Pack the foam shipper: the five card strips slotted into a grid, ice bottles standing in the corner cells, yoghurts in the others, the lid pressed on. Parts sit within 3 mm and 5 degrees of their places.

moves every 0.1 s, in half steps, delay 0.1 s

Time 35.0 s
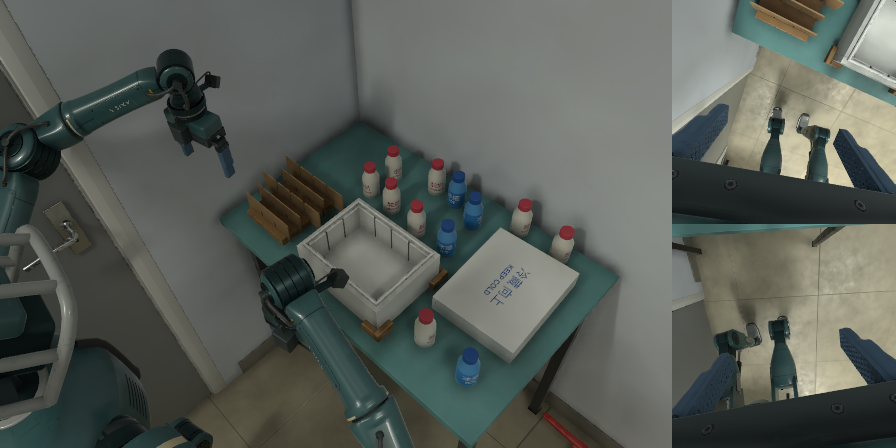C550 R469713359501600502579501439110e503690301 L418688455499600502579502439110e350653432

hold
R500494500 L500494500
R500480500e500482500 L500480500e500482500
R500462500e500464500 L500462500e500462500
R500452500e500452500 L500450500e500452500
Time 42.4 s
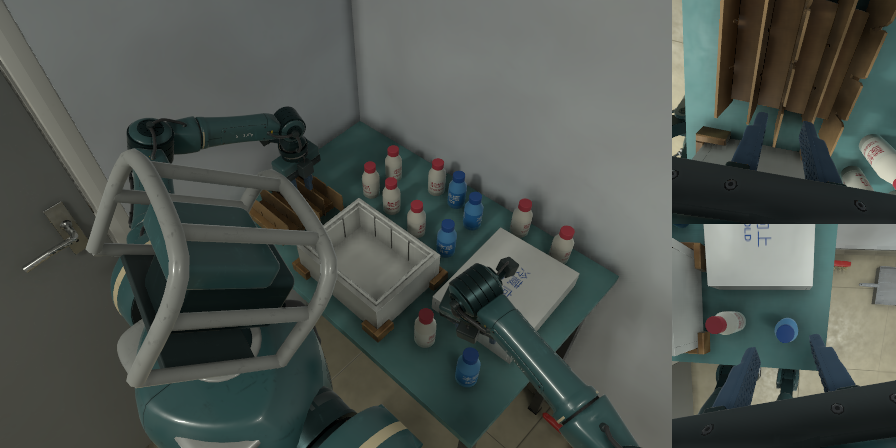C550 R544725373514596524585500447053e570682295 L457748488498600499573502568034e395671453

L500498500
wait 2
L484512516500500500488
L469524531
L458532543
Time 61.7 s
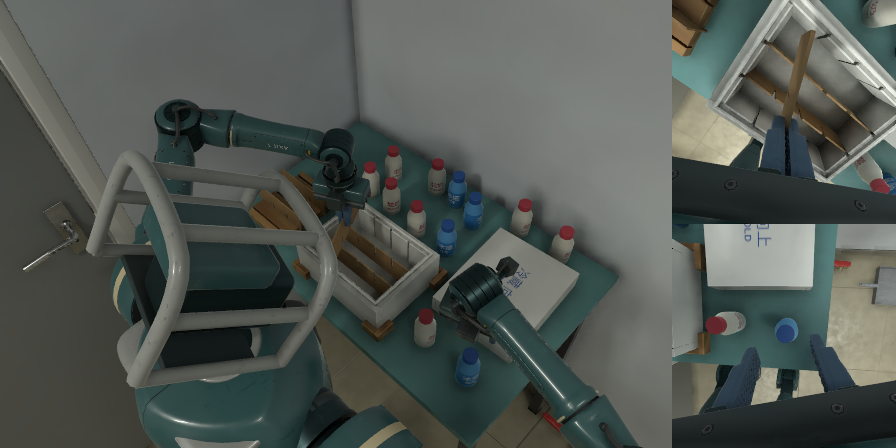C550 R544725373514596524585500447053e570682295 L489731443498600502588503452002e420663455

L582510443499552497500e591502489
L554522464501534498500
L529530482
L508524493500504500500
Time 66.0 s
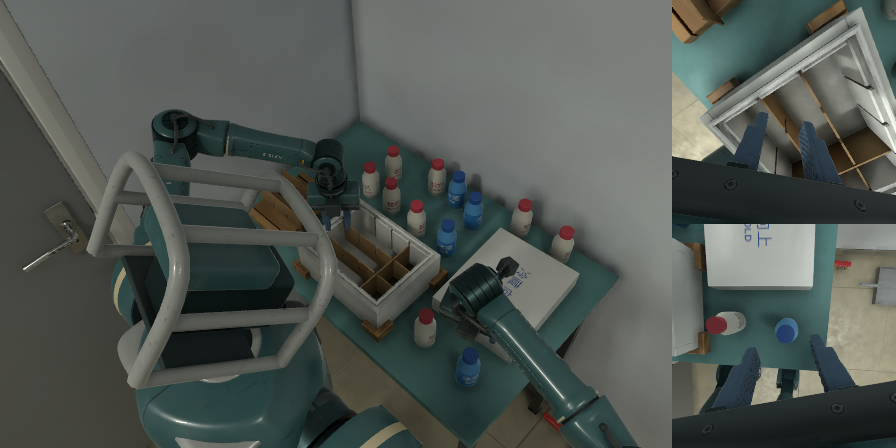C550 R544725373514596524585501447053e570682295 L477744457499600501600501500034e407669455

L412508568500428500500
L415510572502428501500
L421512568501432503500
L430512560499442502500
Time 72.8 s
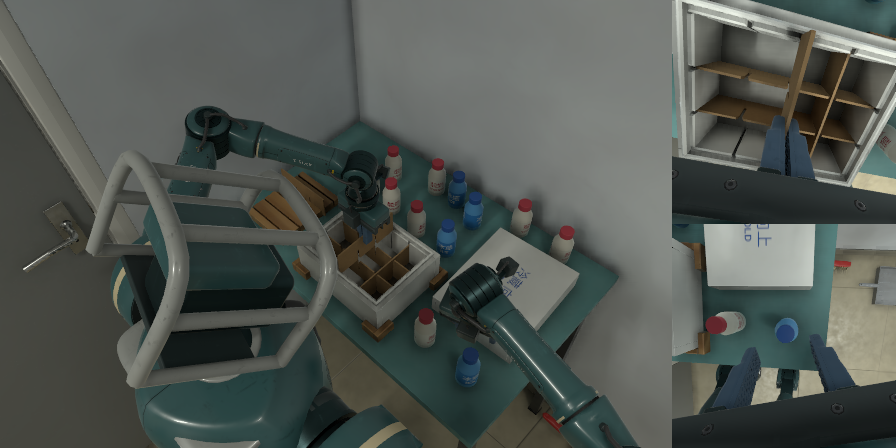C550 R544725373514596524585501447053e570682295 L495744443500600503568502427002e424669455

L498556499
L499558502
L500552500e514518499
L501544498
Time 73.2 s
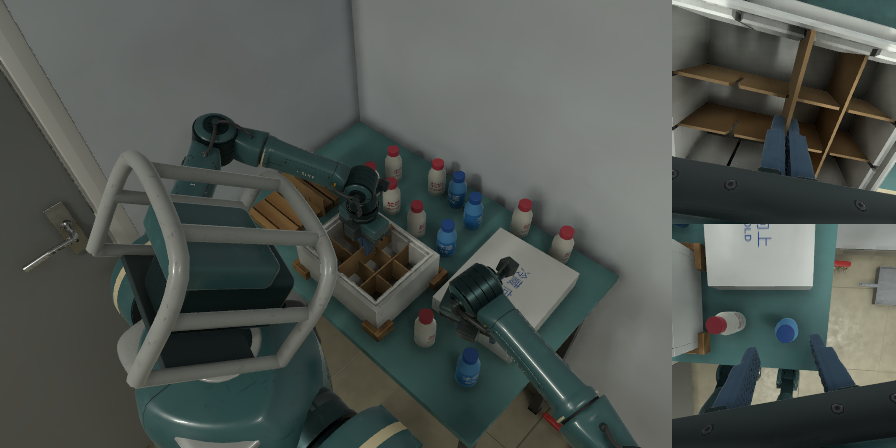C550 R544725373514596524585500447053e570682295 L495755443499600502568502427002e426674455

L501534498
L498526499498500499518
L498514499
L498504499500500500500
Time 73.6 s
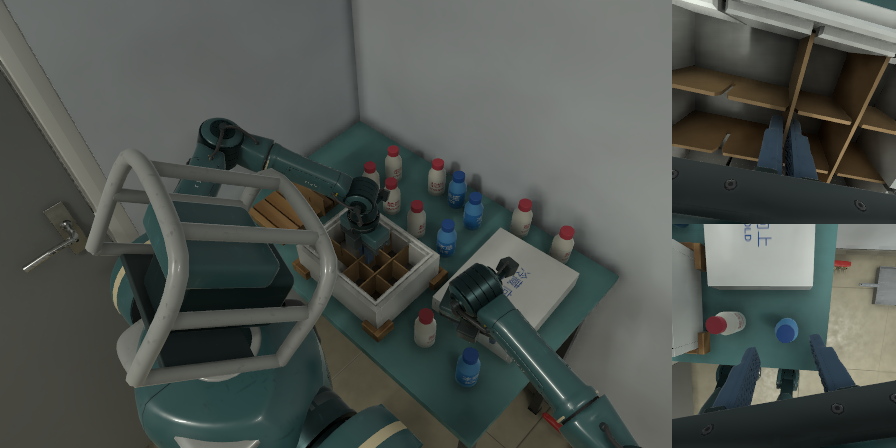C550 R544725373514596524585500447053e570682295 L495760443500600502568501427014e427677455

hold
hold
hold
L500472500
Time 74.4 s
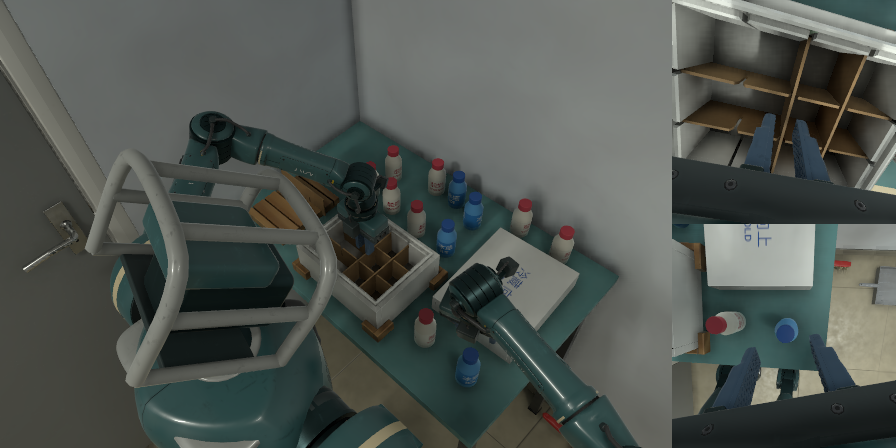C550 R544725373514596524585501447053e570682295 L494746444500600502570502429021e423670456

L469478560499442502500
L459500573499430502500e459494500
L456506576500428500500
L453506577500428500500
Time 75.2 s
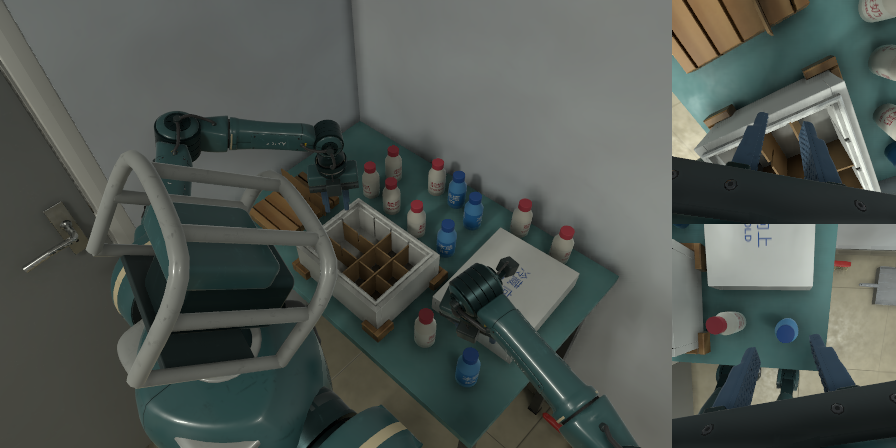C550 R544725373514596524585501447053e570682295 L476745474498600500598502519034e407671455

L455510573502428501500
L457512572502432501500
L458512571502438501500e494504499
L463510558500462500500e500498500
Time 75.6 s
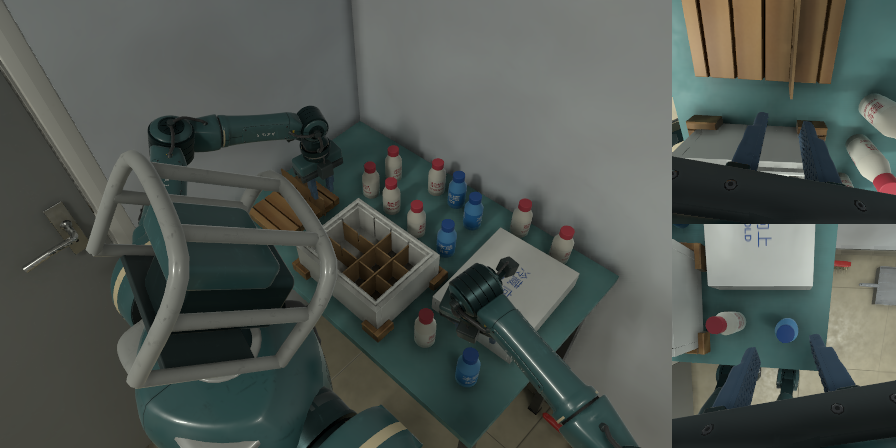C550 R544725373514596524585501447053e570682295 L468747489498600499578502563034e404673455

L470506541500486500500e500498500
L486502522e498500499
L495498509e496504500
Le498500499
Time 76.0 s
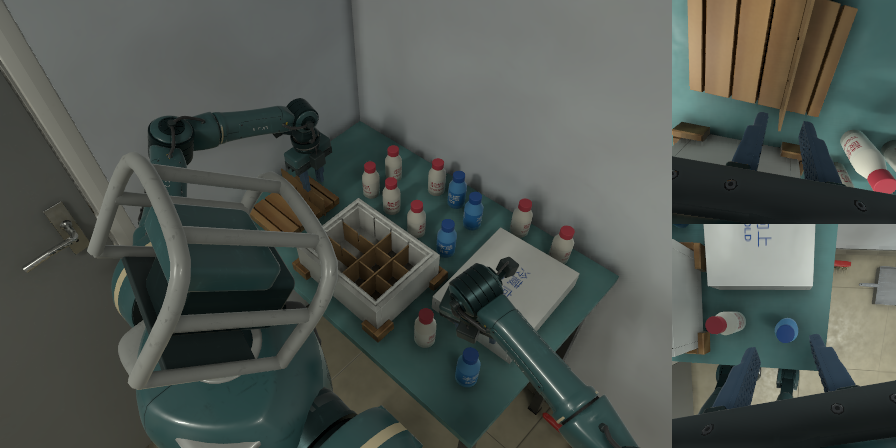C550 R544725373514596524585501447053e570682295 L464748494498600499574502568034e404673455

L498502499
hold
L498500503500500500488
L486510517
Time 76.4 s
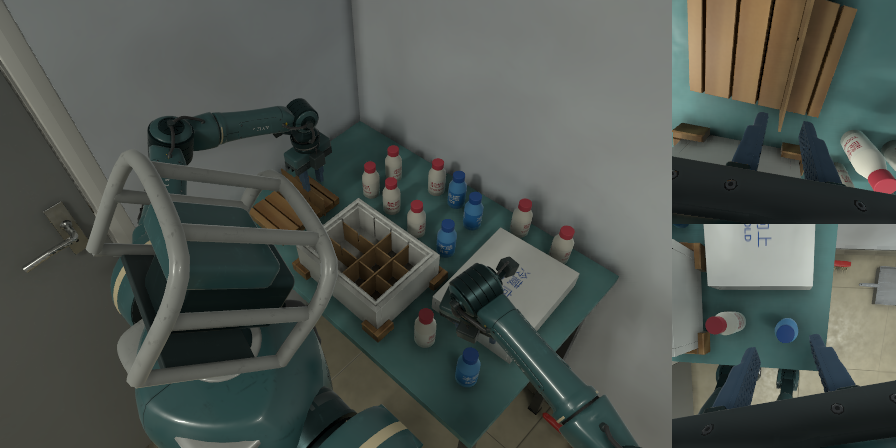C550 R544725373514596524585501447053e570682295 L464748494498600499574502568033e404673455

L470522534
L460530544
L459532546
L467542530
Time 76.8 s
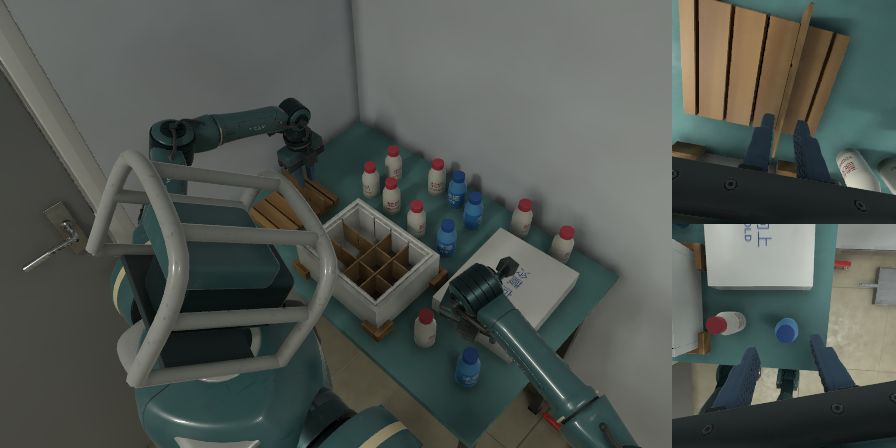C550 R544725373514596524585500447053e570682295 L457753501498600499574502568022e404675455

L482550513
L493544501
L498532499502500501478
L500516500
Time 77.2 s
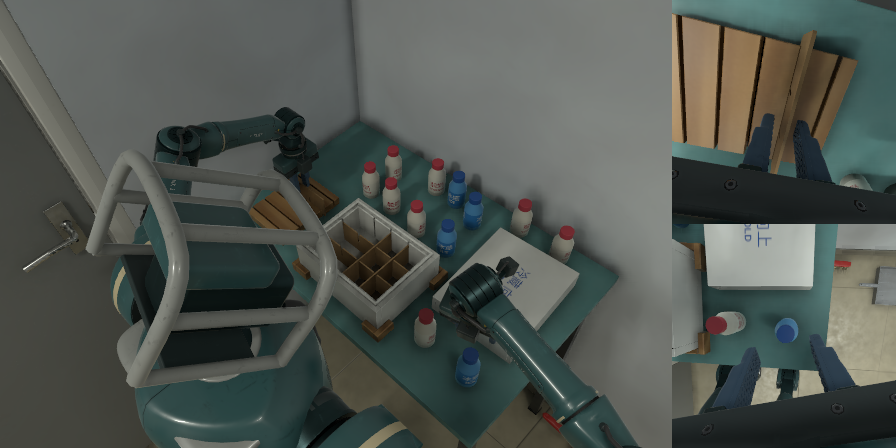C550 R544725373514596524585500447053e570682295 L454762504498600499574502568020e405680455

hold
hold
hold
hold
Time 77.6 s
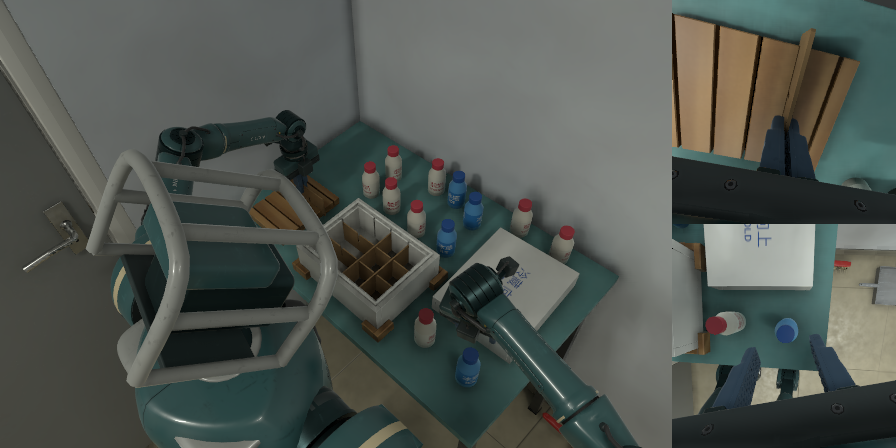C550 R544725373514596524585500447053e570682295 L454763504498600500574502568002e406680455

hold
hold
R499522502 L499470497
R500544504 L500438496
R500558504 L499400497
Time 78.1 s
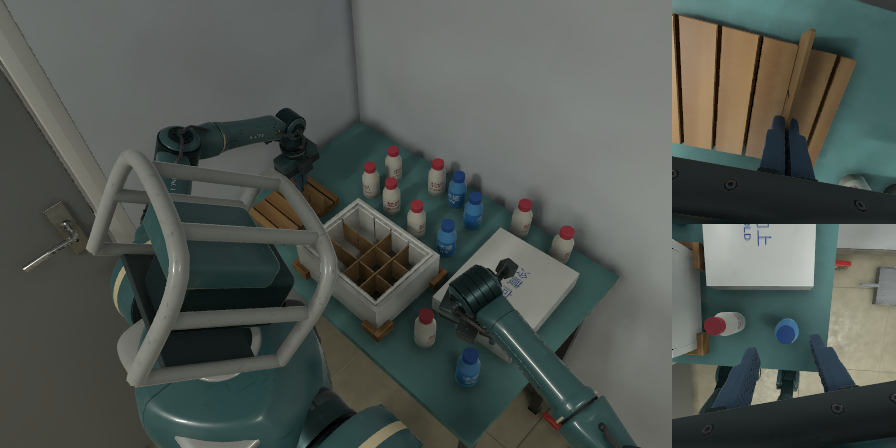C550 R544730374514596524585501447053e570684295 L454757504498600500574502568002e404678455

R501556503 L502384501
R503548504 L507388495498508499500
R505536503 L516408479498518499500e489464496
R503522502 L529444456500538500500e492474498
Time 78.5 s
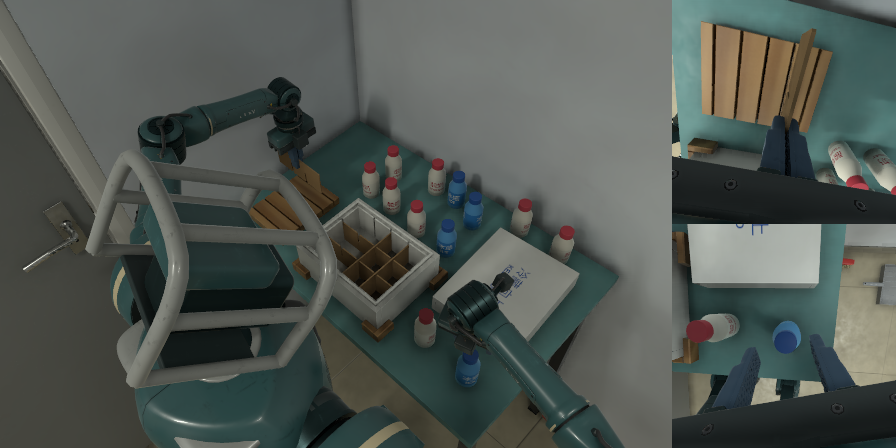C550 R544739375514596524585501447053e570688295 L455737503498600500576501565002e400672454

L539478437500558500500e493484496
L549496424500568500500e500496500
L554498420500570500500e508496502
L555500418500570500500
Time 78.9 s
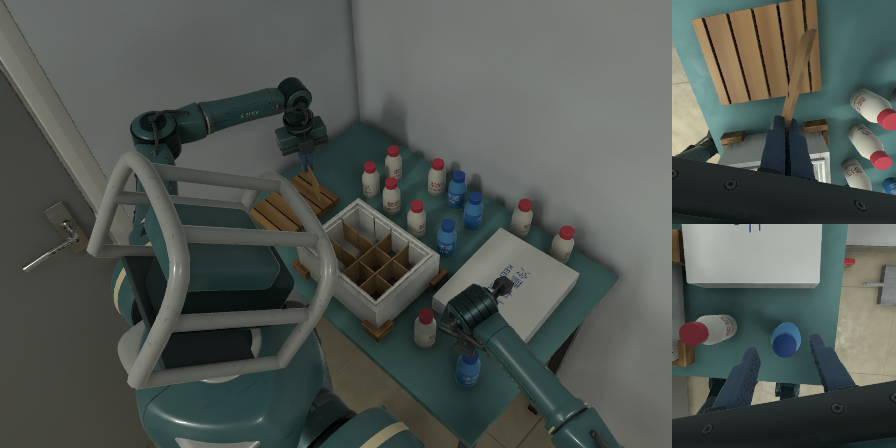C550 R544740375514596524585500447053e570689295 L465732488498600501597502523002e399668454

L553504417500570500500
L550504418497570501500
L547502419497570501500
L547502419498570499500
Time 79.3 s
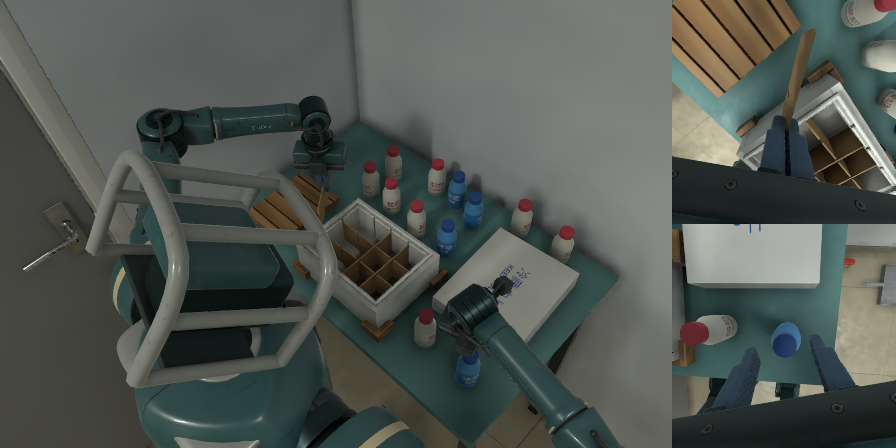C550 R544741375514596524585500447053e569689295 L475733471498600501596502473002e403667455

L546502418500570500500
L543502423500566500500e535490503
L539504435500558500500
L524514456498538499500
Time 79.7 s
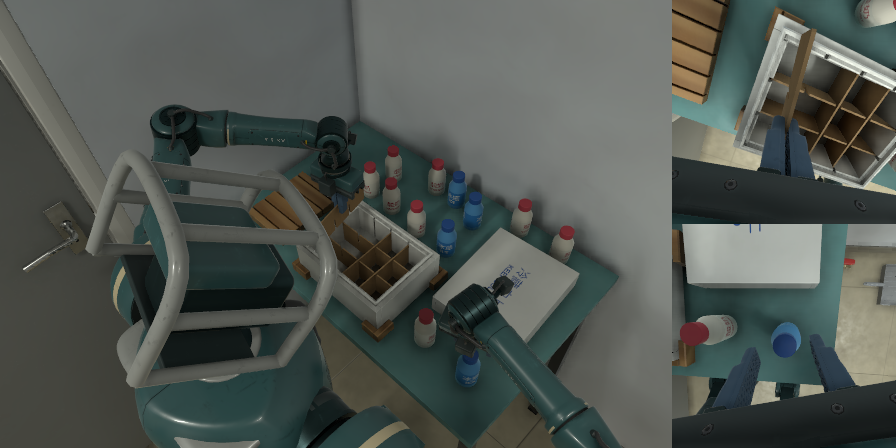C550 R544741375514596524585500447053e569689295 L484733455499600502573502432002e410666455

L511526476498516499500
L502520492
L501508498
hold
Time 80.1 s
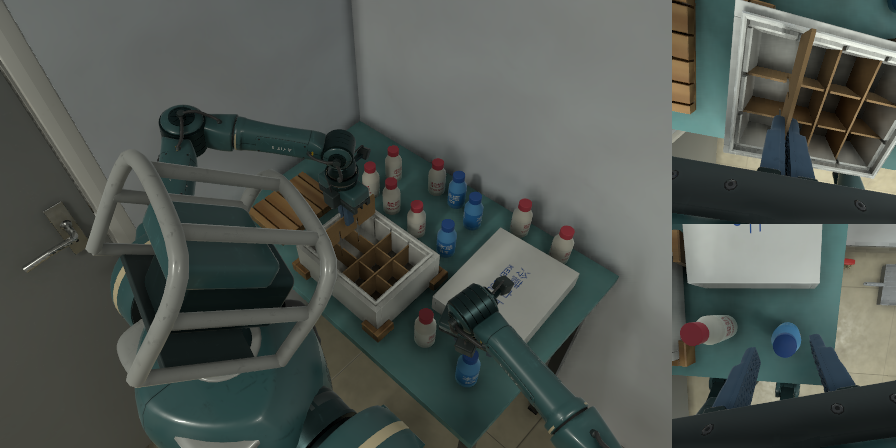C550 R544741375514596524585501447053e569689295 L485737452500600502568501426002e412667456

hold
L499510502
L499522502
L500528500
L502524501
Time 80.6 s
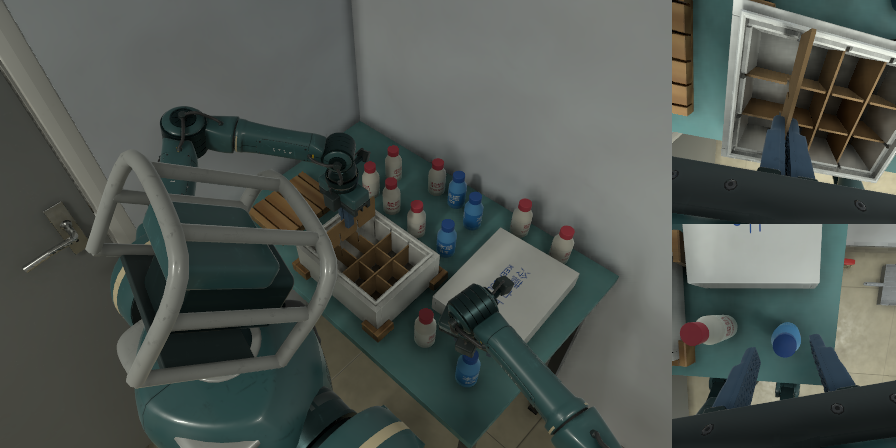C550 R544741375514596524585500447053e569689295 L485740453500600502568501427002e412669456

L502514501
L500506500
hold
hold
R498524499499500502490 L500522500
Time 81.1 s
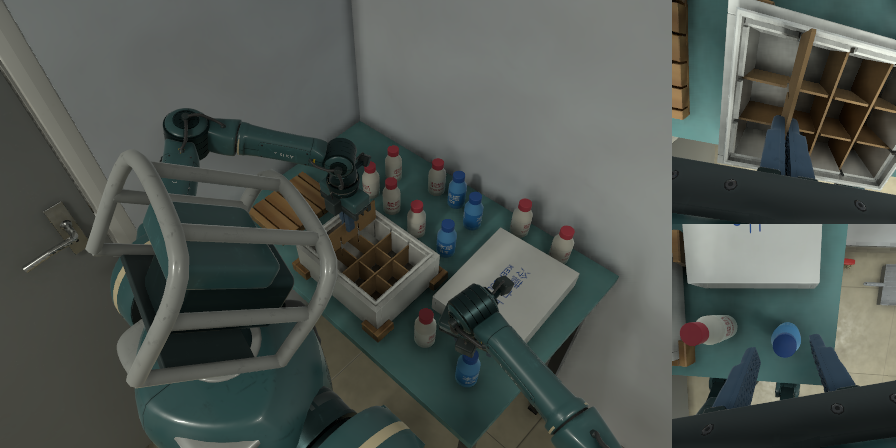C550 R544741375514596524585500447053e569689295 L485742453500600502568501427002e413670456

R497546498 L500544500
R496552500 L500558500
R496542500 L502558501
R498532499 L500554500
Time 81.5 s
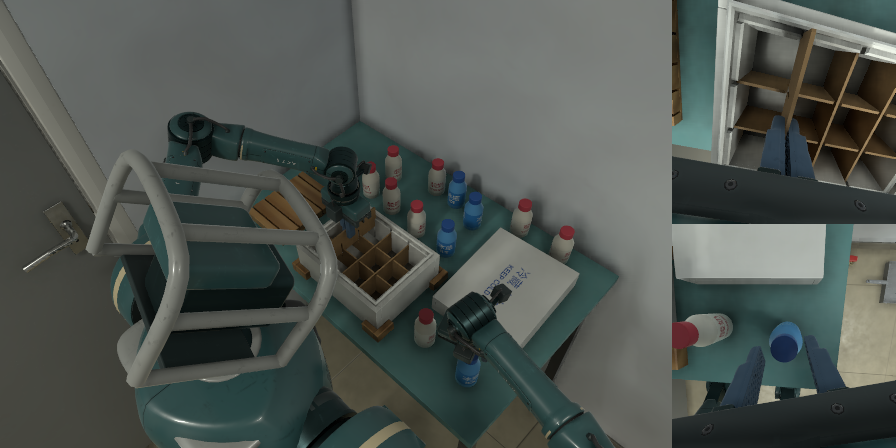C550 R544749375514596524585501447043e569693295 L485751453500600502568501427002e415674456

R499526497 L499544502
R500516500 L501532503
R500506500500500500460 L502522501500500500518
R500500500500500500460 L501512498
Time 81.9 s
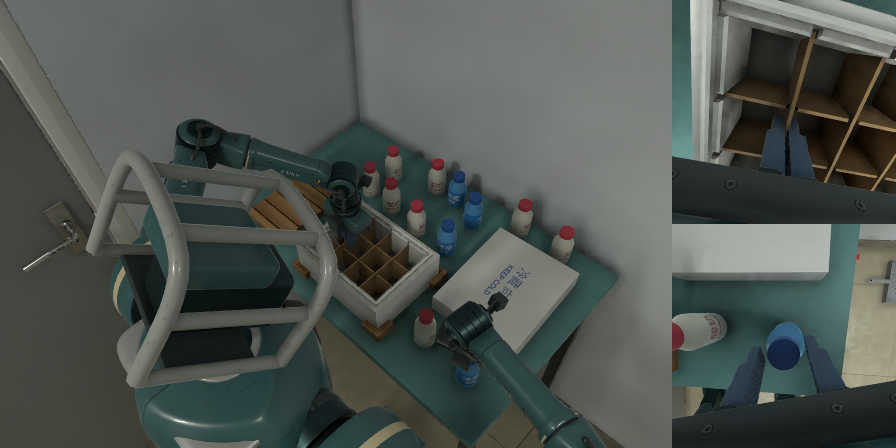C550 R543753374514596524585501447043e568695294 L485759453500600502568501427002e416677456

R500498500500500500463
hold
hold
hold
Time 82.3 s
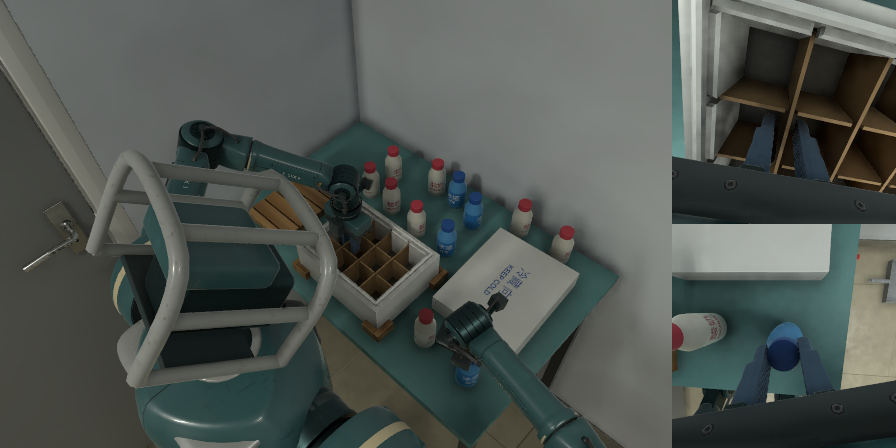C550 R543753374514596524585501447029e568695294 L485761453500600502568501427020e417677456

hold
R503468499 L499476502e497484501
R504432497e503484499 L499448502e491472500
R504396497e512450500 L497416496e481462501
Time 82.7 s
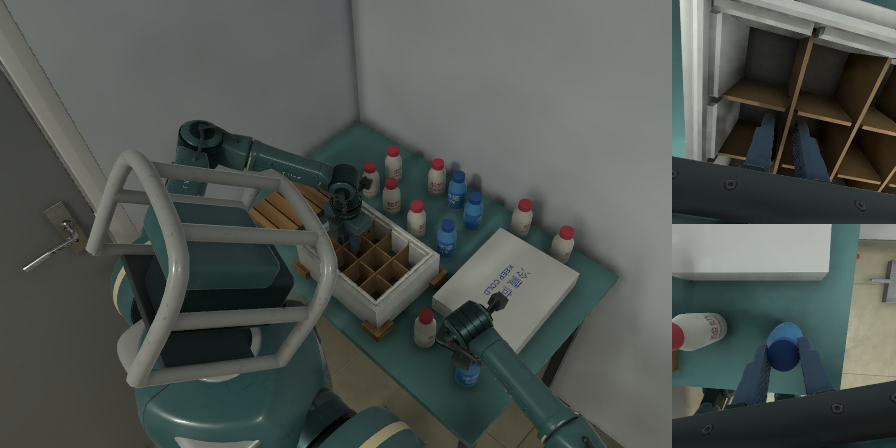C550 R544749375514596524585501447029e569693294 L486757453500600502568501427020e416674456

R498378499 L494400494502500501500e471460498
R493370521501498498500 L483396514505492496500e462460495
R481386547500494500500 L468414537508482493500
R469426585500488500500 L450448561512472491500
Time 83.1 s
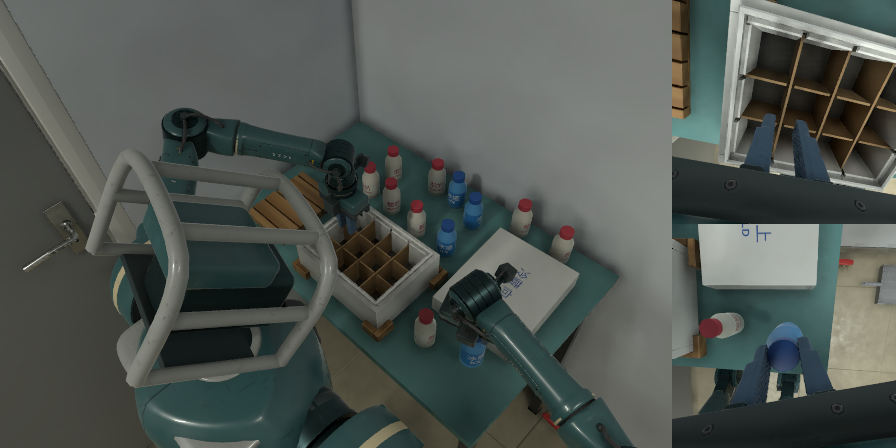C550 R543728375514596524585501448029e570683297 L484740453501600503569502428020e411668456

R457464614500480500500 L440478574516468488500
R452490627500478500500 L444498567515472490500
R451498629503478499500 L459502548511478492500
R451500629503478499500 L480502523
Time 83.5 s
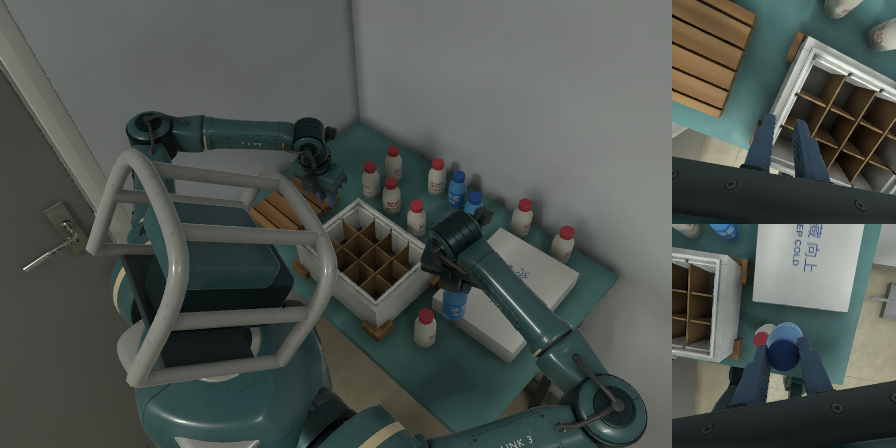C550 R536718396510596525591501458029e567678319 L473733467507599514583502444020e395668453

R451498629503478499500 L495500509
R453498630501478498500
R456504624503480499500 L500500500
R463520599503484499500
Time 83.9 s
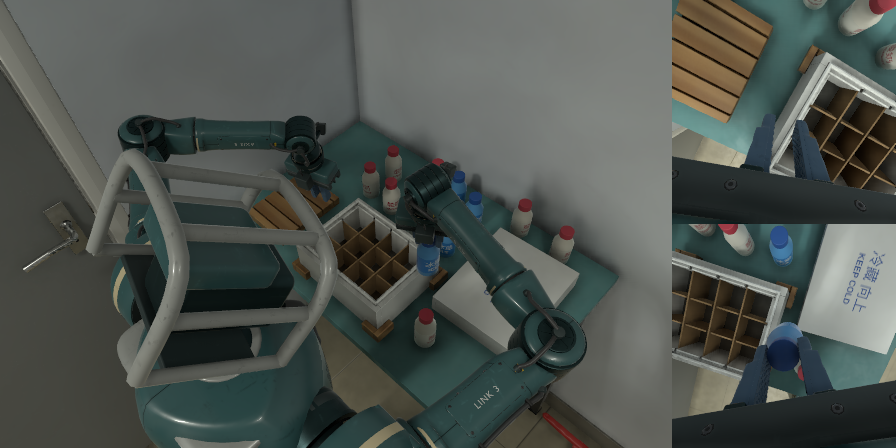C550 R526717423506596526596501473029e554676342 L471733470508598516585502448020e393669452

R475538566503488499500
R489552533
R499554511
R502536501
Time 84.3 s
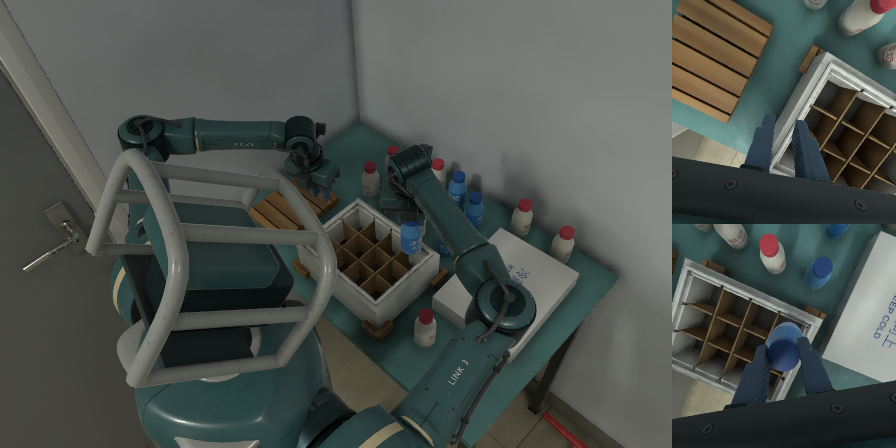C550 R520725438504596527598501482029e543679353 L471733470508598516585502448020e393669452

hold
hold
hold
R499520497
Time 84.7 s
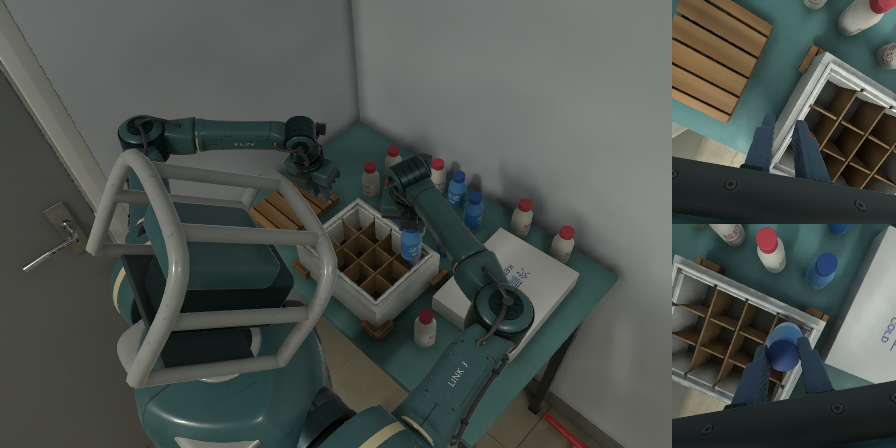C550 R520728438504596527598501482029e543680353 L471733470508598516585502448020e393669452

R497542496
R498562499
R500566500
R500562500
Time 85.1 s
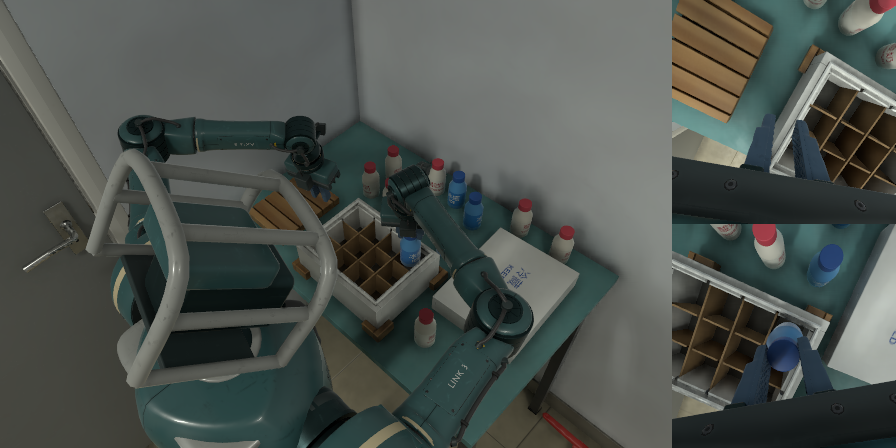C550 R520738438504596527598501482029e543686353 L471733470508598516585502448020e393669452

R503554499
R501540498
R501526498
R499514497
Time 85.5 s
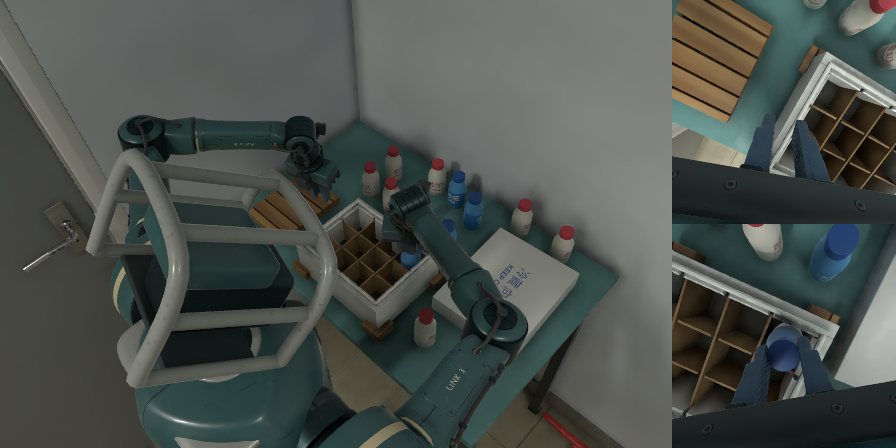C550 R520747438504596527598501482029e542690352 L471733470508598516585502448020e393669452

hold
R500500500
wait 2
R498498499
R496496500
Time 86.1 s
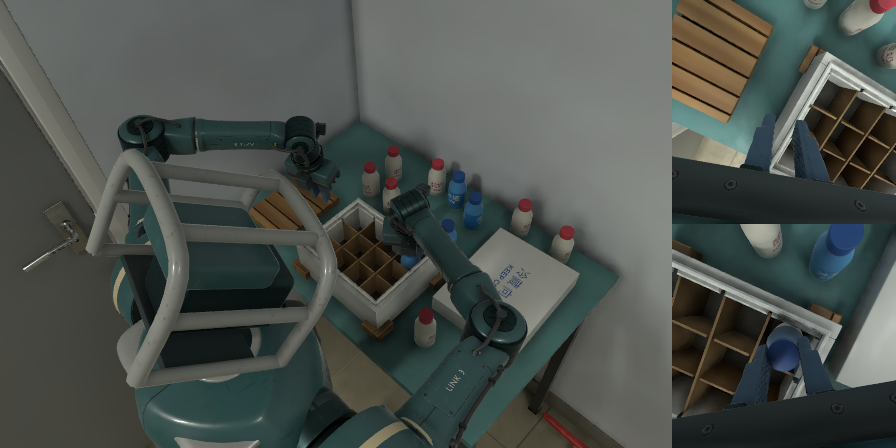C550 R520749437504596527598501482029e542691352 L471733470508598516585502448020e393669452

hold
R495498502
R497500501
R498502499
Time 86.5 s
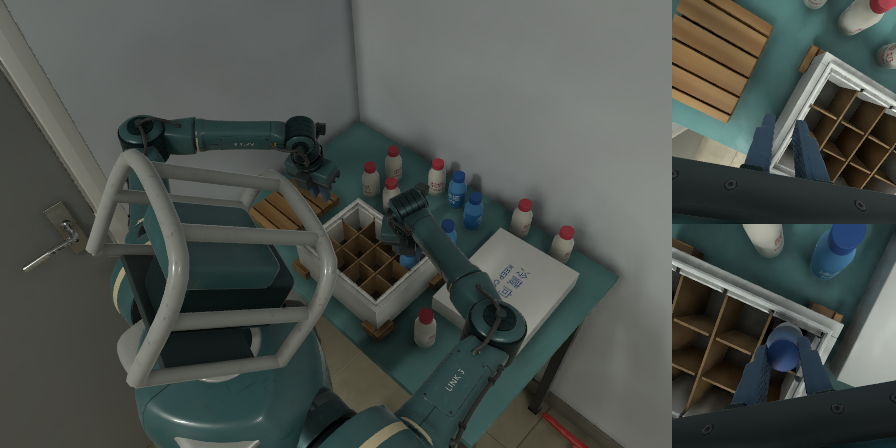C550 R519749437504596527598501482029e542690352 L471733470508598516585502448020e393669452

hold
hold
R500500500
hold
R500500500500500500515
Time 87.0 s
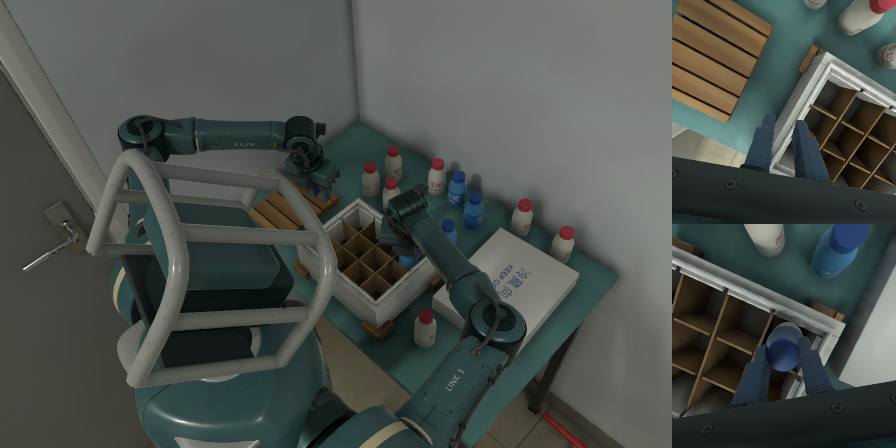C550 R519749437504596527598501482029e542691352 L471733470508598516585502448020e393669452

R500500500500500500513
hold
hold
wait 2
R501476503
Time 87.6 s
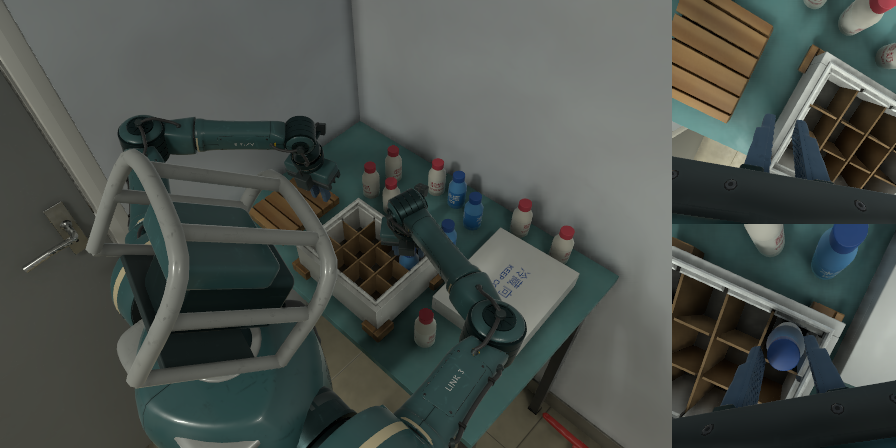C550 R519749437504596527598501482042e542691352 L471733470508598516585502448020e393669452

R506452501
R519432490500504500500
R539434471500510500510
R563462448500518500500e552490451
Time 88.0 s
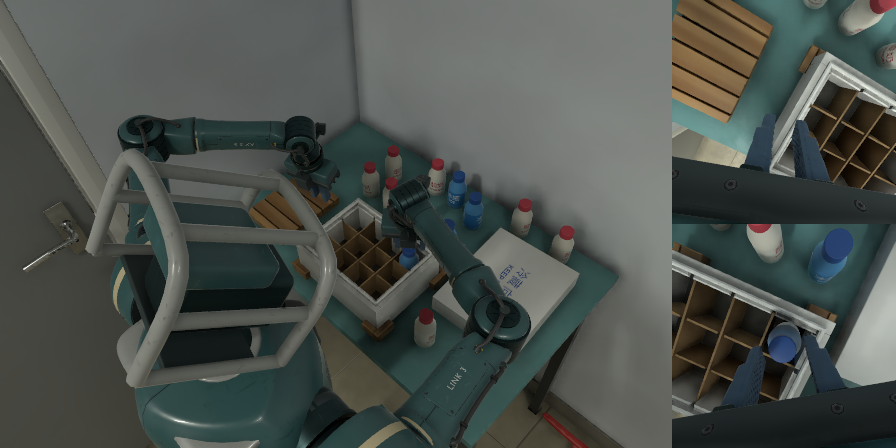C550 R522739436505596527598501480044e546684350 L470733470508598516585502448020e393669452

R580498430500524500500
R587520422499526502500
R584520423497526501500
R575518434498522499500
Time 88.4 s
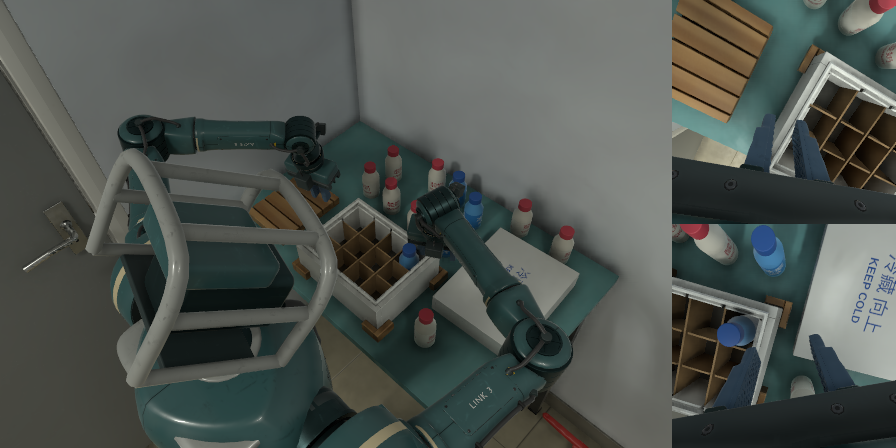C550 R538738422509596527593502464052e558686335 L471733470508598516585502448020e393669452

R561516447500516500500
R548514463500508500500
R536508472
R519504486
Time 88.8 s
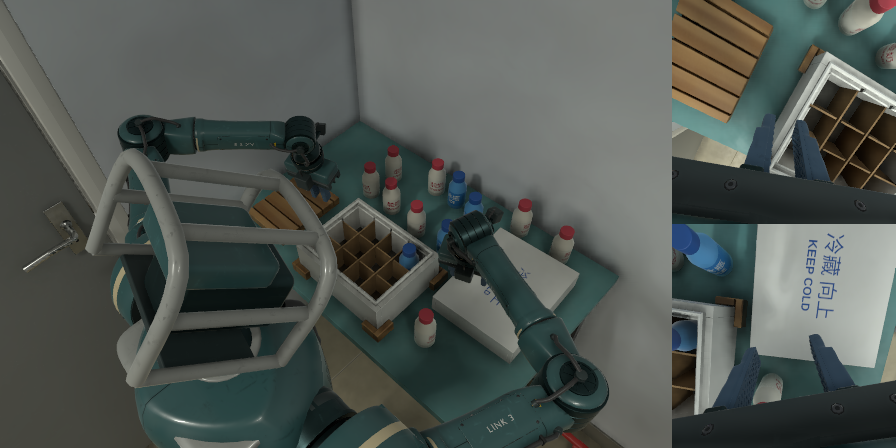C550 R550741412512596526589501455052e563687325 L471733470508598516585502448020e393669452

hold
hold
hold
hold
B501500501
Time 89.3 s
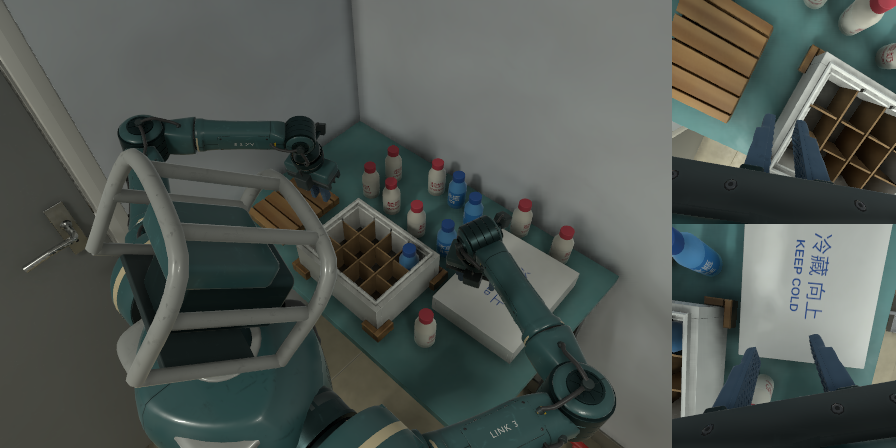C550 R551741410512596525589501455052e564687324 L471733470508598516585502448020e393669452

B508500510
B520501527
B534502546
B544502558
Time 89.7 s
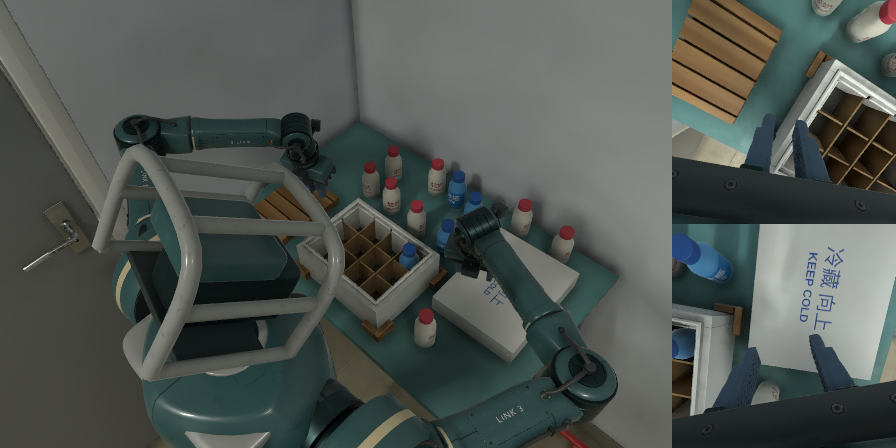C550 R550741422510596526592501461052e569687338 L466733476507598517589502454020e389669454

B547502563
B545502560
B536502548
B523501531
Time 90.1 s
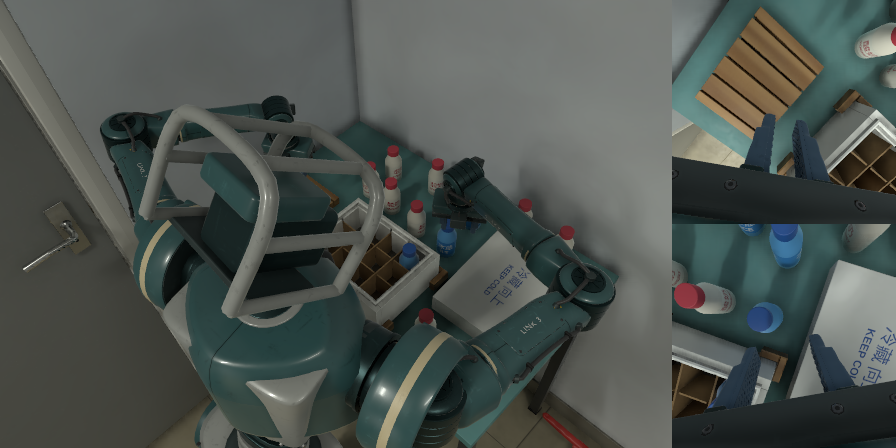C550 R546741453505596527597501477052e578687372 L453733491504598518595502469020e381669456

hold
R500496496
hold
hold
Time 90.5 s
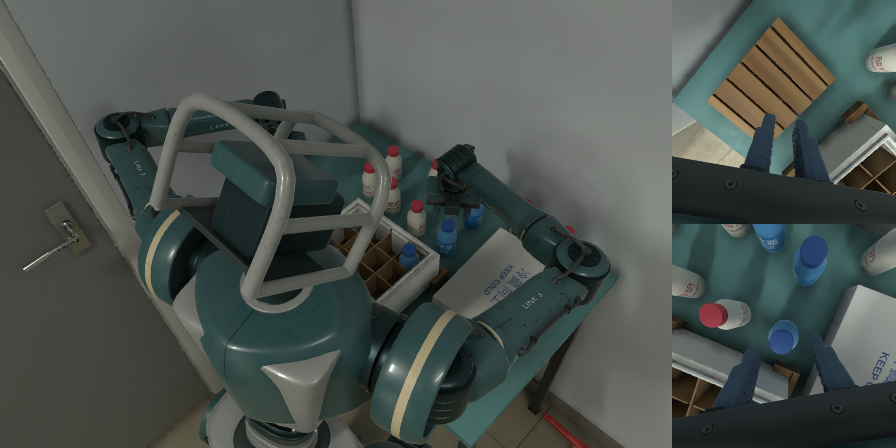C550 R544741456505596527598501479052e578687376 L451733492503598518596502472020e380669456

hold
hold
hold
R496498503
R491498504500498500500
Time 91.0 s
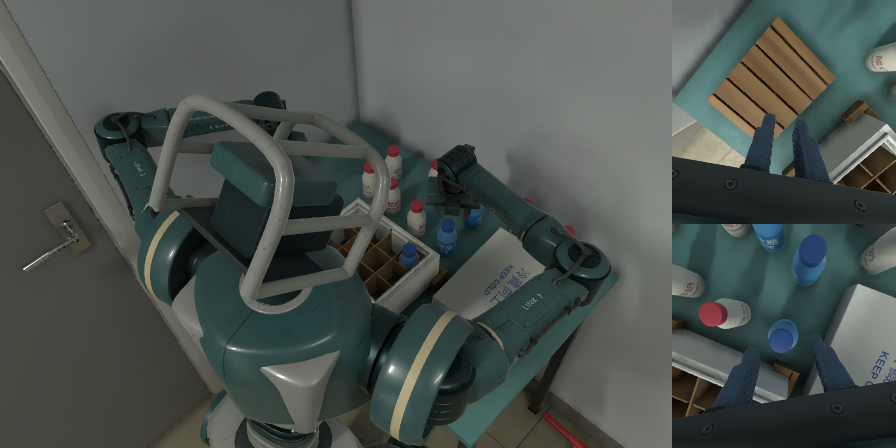C550 R544741456505596528598501479052e578687376 L451733493503598518596502471020e380669456

R491498504
hold
hold
hold
R500520500500500500490
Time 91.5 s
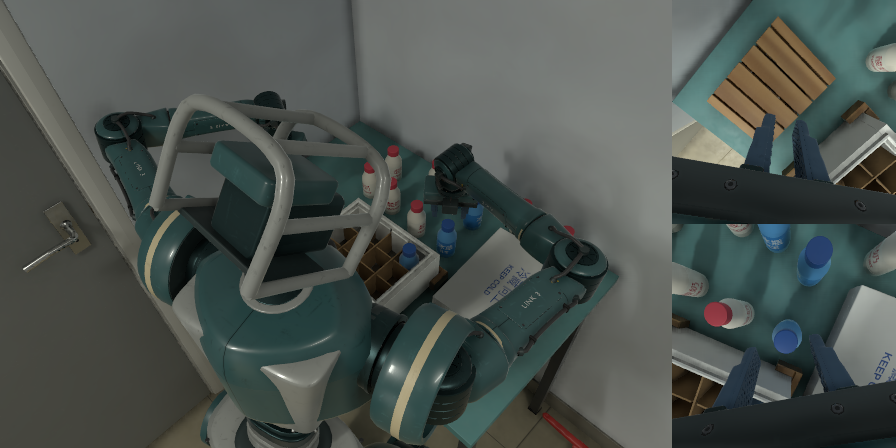C550 R543741457505596528598501480052e578687377 L451733493503598518596502471020e380669456

R502540501
R501548503
R501542503
R497536501
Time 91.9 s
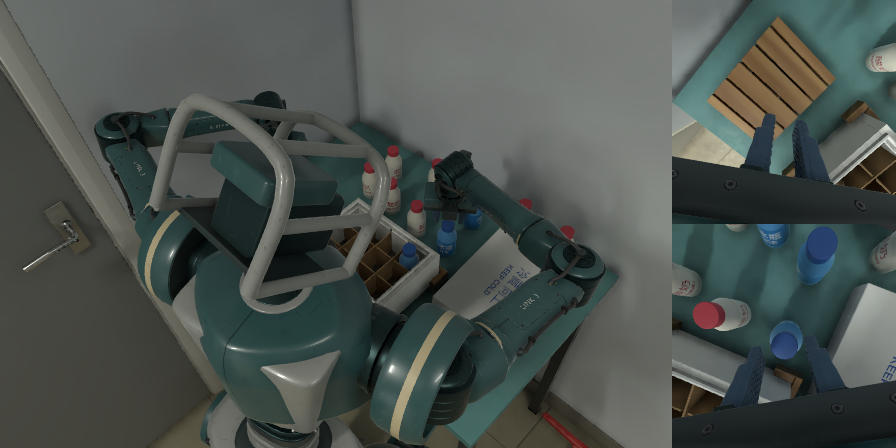C550 R543748457505596527598501480042e577691377 L451733493503598518596502471020e380669456

R498530499500500500460
R498518499500500500460
R500506500500500500467
hold
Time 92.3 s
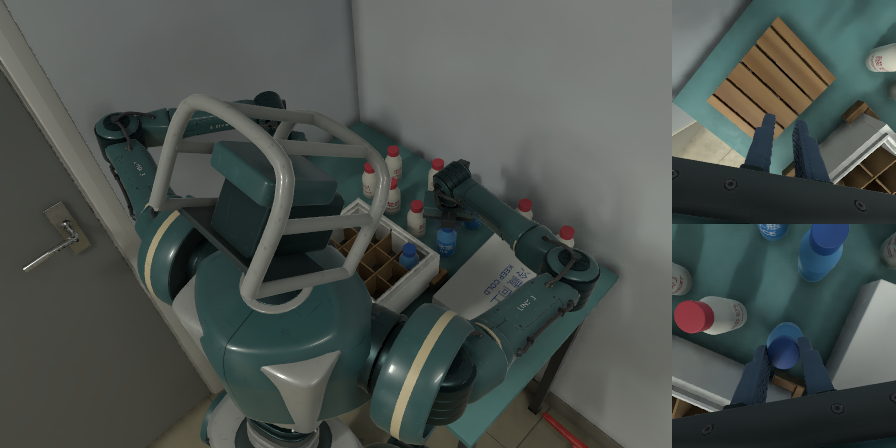C550 R543753457505596528598501480030e576693377 L451733493503598518596502471020e380669456

hold
hold
R500476500 L530500496501506498532
R500446500 L564498492504512497500
R499410502 L599500486506518497500
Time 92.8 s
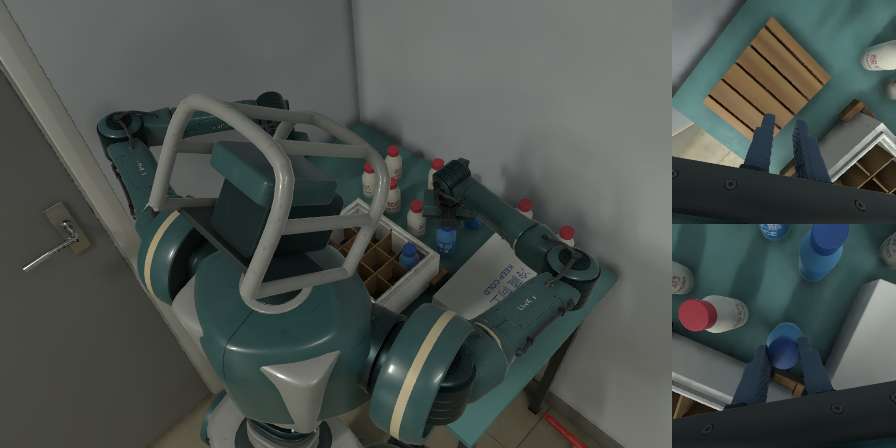C550 R543750457505596527598501480029e576692377 L455733492505598518595501469025e381669456

R494390499 L619504484507522495500
R485378494 L630506481506524494500
R473384483500498500500 L632506480506524494500e602494531
R447414459500488500500 L632506482508524493500e605496524
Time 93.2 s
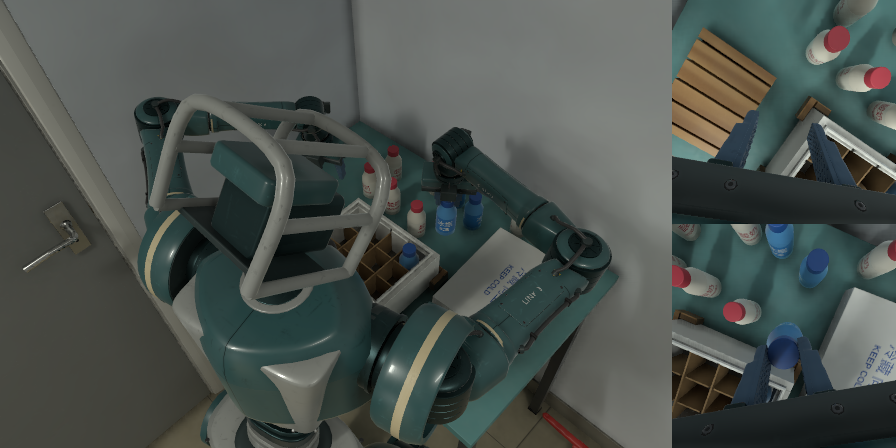C550 R540724455505596528598501481029e578679378 L483734488511597521588500453052e404667465

R426448436500476500500 L629502482508524493500e603498516
R413476422500472500500 L628502484508524493500e603504509
R411492416500474500500 L628500484508524493500e606506502
R408500415499474502500 L626500483507524495500e601508495
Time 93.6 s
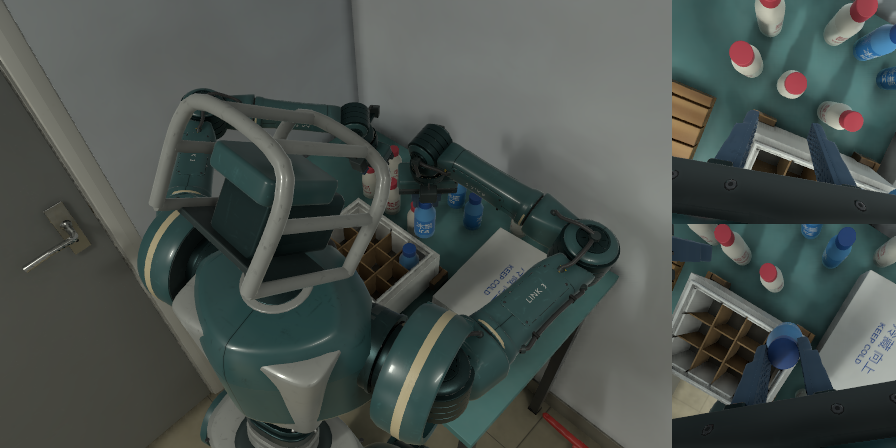C550 R523717441500596528600500498029e579676377 L510735484519595524579500438052e426668467

R405500415499474502500 L623498481507524495500e601506487
R406500418497476501500 L623498481508524493500
R413506422500476500500 L624498482508524493500
R437526440500482500500 L624500482507524492500
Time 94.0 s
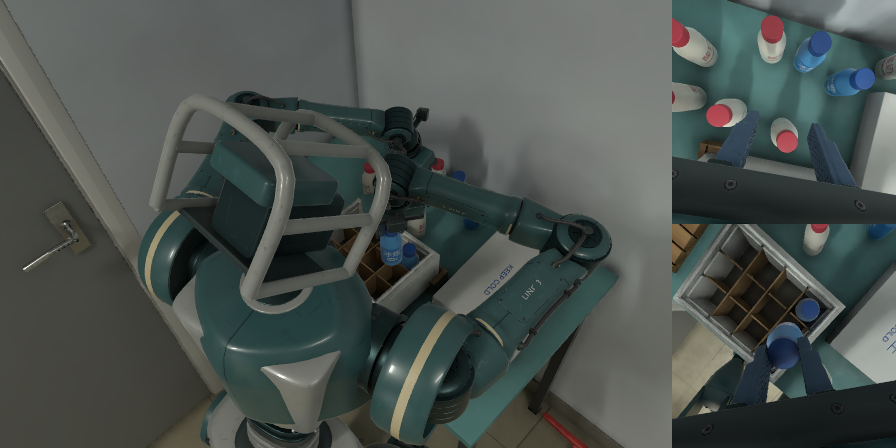C550 R504717424495596528599500515029e575676381 L535735480527593525567500426052e447670463

R463546459499488502500 L623504484507524492500
R484552480 L612506487507524495500
R495544493 L595510489507520495500
R498526499 L559518492505512496500
